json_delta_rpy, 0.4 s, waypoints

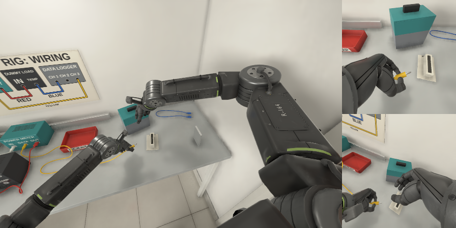R 571 -62 243, -8 40 -91, 98 -15 -15, 19, tips 13 23 104, 20 55 105, 5 55 105, -8 34 56, -18 32 50. L 549 0 82, -12 -59 -80, -90 -27 33, 2, tips 14 -28 90, 16 -46 91, 5 -38 53, -9 -36 47, -18 -35 42. Base. Head -23 43. Camera 131 -33 665, 67 -29 -68, -39 -92 0

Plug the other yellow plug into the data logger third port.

{"right": {"position": {"x": 4.5, "y": 0.3, "z": 8.0}, "rotation": {"roll": -5.7, "pitch": -5.7, "yaw": 16.9}, "grip": 0.20, "thumb": {"thumb_x": 0.0, "thumb_y": 1.1, "thumb_z": 0.0}, "index": {"index_x": 0.8, "index_y": 0.4, "index_z": 0.0}, "middle": {"middle_x": 0.0, "middle_y": -0.4, "middle_z": 0.0}, "ring": {"ring_x": 0.1, "ring_y": 0.3, "ring_z": -1.1}, "little": {"little_x": 0.5, "little_y": 0.5, "little_z": -1.0}}, "left": {"position": {"x": -36.8, "y": 15.6, "z": 40.0}, "rotation": {"roll": -5.2, "pitch": 15.3, "yaw": 10.4}, "grip": 0.00, "thumb": {"thumb_x": 1.9, "thumb_y": -12.0, "thumb_z": -6.0}, "index": {"index_x": 2.2, "index_y": 10.8, "index_z": -6.6}, "ring": {"ring_x": -0.4, "ring_y": -0.4, "ring_z": 0.1}, "little": {"little_x": 0.5, "little_y": 0.7, "little_z": 0.6}}, "base": {"forward": -0.1, "left": -0.5, "turn_left": 0.0}, "head": {"pan": 0.1, "tilt": 0.1}}
